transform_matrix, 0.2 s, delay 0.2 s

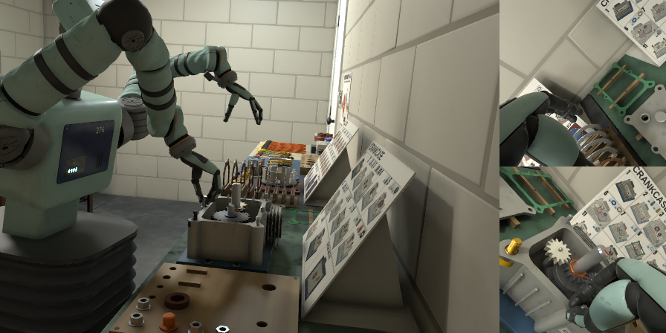R 378 75 973, 0 0 -100, 99 16 0, 0, tips 13 32 104, 17 42 104, 3 48 105. L 352 424 1132, 0 0 -100, -99 -16 0, 81, tips 13 10 103, 18 -89 104, 3 -90 105. Camera 741 -872 1241, -26 95 -18, 96 28 6
right matrix: -0.163 0.987 -0.001 0.378 0.987 0.163 -0.001 0.075 -0.001 -0.002 -1.000 0.973; gripper: 0.000; thumb: 0.013 0.032 0.104; index: 0.017 0.042 0.104; middle: 0.003 0.048 0.105
left matrix: 0.156 -0.988 0.001 0.352 -0.988 -0.156 -0.002 0.424 0.002 -0.001 -1.000 1.132; gripper: 0.081; thumb: 0.013 0.010 0.103; index: 0.018 -0.089 0.104; middle: 0.003 -0.090 0.105

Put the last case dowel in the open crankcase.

right matrix: -0.163 0.987 -0.002 0.378 0.987 0.163 -0.001 0.075 -0.001 -0.002 -1.000 0.973; gripper: 0.004; thumb: 0.013 0.030 0.104; index: 0.017 0.045 0.104; middle: 0.003 0.049 0.105
left matrix: 0.156 -0.988 0.001 0.353 -0.988 -0.156 -0.002 0.424 0.002 0.000 -1.000 1.132
